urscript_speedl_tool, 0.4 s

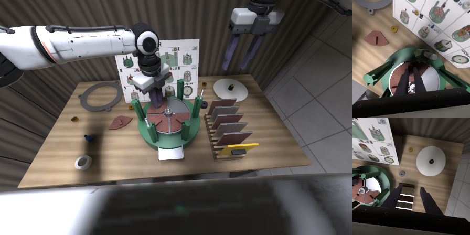R 228 268 427, 0 100 0, 100 0 7, 62. L -82 400 343, 0 100 0, 65 0 76, 15. Base. Head -3 56. Camera 526, 0 83 56, 100 0 0

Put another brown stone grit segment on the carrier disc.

speedl(in_tool([0.000, 0.000, 0.000, 0.00, 0.00, 0.00]), a=5) # right
rq_move(132) # right
speedl(in_tool([0.000, 0.007, 0.006, 0.00, 0.00, 0.00]), a=5) # left
rq_move(255) # left
set_base([0.000, 0.000, 0.000])
set_head([0.00, 0.00])
